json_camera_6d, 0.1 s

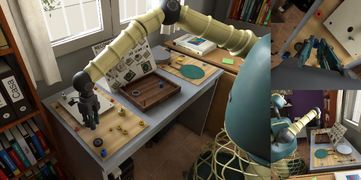R -202 152 898, 1 80 61, 32 -58 75, 20. Base. Camera 734, -1 -79 -61
{"arm": {"position": [-0.202, 0.152, 0.898], "rotation": [-0.949, -0.186, 0.255, 0.315, -0.577, 0.754], "gripper": 0.020}, "base": [0.000, 0.000, 0.000]}

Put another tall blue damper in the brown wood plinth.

{"arm": {"position": [-0.202, 0.140, 0.887], "rotation": [-0.949, -0.186, 0.256, 0.316, -0.577, 0.753], "gripper": 0.000}, "base": [0.000, 0.000, 0.000]}
